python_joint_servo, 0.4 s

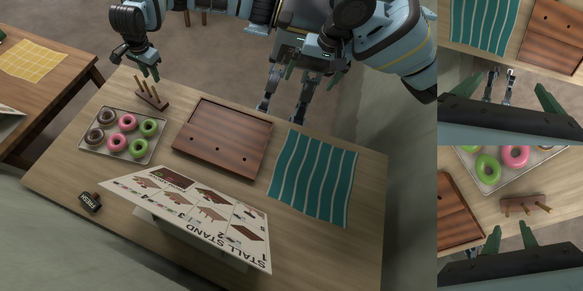R joints 152 75 -104 83 96 -105 18, 484 -552 959, 0 0 -100, -17 -98 0, 39. L joints 140 4 -66 86 -74 115 -91, 431 -27 1074, 0 0 -100, 0 -100 0, 110. Torso joints 304. Base. Camera 910 -138 1509, -40 -14 -91, -34 94 0
right.servo_j([2.652, 1.301, -1.810, 1.443, 1.675, -1.827, 0.315])
right.gripper.move(0.039)
left.servo_j([2.442, 0.066, -1.150, 1.497, -1.293, 2.013, -1.587])
left.gripper.move(0.110)
torso.move(0.304)
base.move(0.000, 0.000, 0.000)

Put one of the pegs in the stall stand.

right.servo_j([2.553, 1.289, -1.820, 1.428, 1.659, -1.713, 0.307])
right.gripper.move(0.034)
